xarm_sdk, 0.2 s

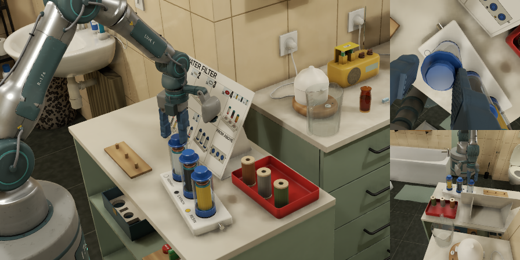R 477 315 961, 0 0 -100, 77 -64 0, 48. Base. Camera 394 -1164 1838, 7 86 -50, 99 -14 -10
arm.set_servo_cartesian([477.2, 315.2, 961.4, -179.8, 0.0, 50.1])
arm.set_gripper_position(450)
base.move(0.0, 0.0, 0.0)

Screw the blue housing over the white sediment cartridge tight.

arm.set_servo_cartesian([476.8, 316.1, 961.0, -179.7, 0.1, 50.6])
base.move(0.0, 0.1, 0.0)
